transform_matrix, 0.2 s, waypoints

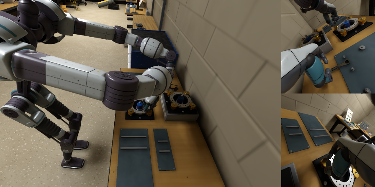R 695 -95 862, 0 -1 -100, -81 -58 0, 0, tips 24 43 134, 28 70 136, 9 56 79. L 861 186 836, -1 -2 -100, -2 100 -2, 9, tips 24 -38 133, 26 -79 135, 9 -55 93. Base. Camera 548 -707 1554, 9 74 -66, 100 -5 8
right matrix: 0.580 -0.815 -0.001 0.695 -0.815 -0.580 -0.006 -0.095 0.004 0.005 -1.000 0.862; gripper: 0.000; thumb: 0.024 0.043 0.134; index: 0.028 0.070 0.136; middle: 0.009 0.056 0.079
left matrix: -1.000 -0.021 -0.007 0.861 -0.021 1.000 -0.016 0.186 0.007 -0.016 -1.000 0.836; gripper: 0.009; thumb: 0.024 -0.038 0.133; index: 0.026 -0.079 0.135; middle: 0.009 -0.055 0.093
base: 0.000 0.000 0.000

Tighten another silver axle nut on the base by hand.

right matrix: 0.579 -0.815 -0.002 0.694 -0.815 -0.579 -0.006 -0.095 0.004 0.005 -1.000 0.862; thumb: 0.026 0.052 0.129; index: 0.029 0.061 0.131
left matrix: -1.000 0.004 0.001 0.862 0.004 1.000 0.001 0.186 -0.001 0.001 -1.000 0.830; middle: 0.009 -0.054 0.093
